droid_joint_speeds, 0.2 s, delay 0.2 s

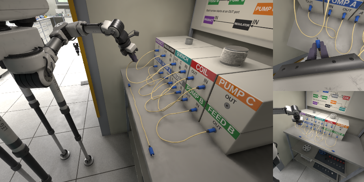R joints -111 107 75 120 -83 -82 -70, 574 387 169, 29 44 -85, 84 -54 0, 14. Torso joints 625. Base. Camera 787 -355 454, -22 80 -56, 97 26 0

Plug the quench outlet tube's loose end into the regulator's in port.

[0.36, -0.17, -0.02, -0.55, -0.23, 0.19, 1.18, 1.00, 0.011, 0.000, 0.000, 0.00]
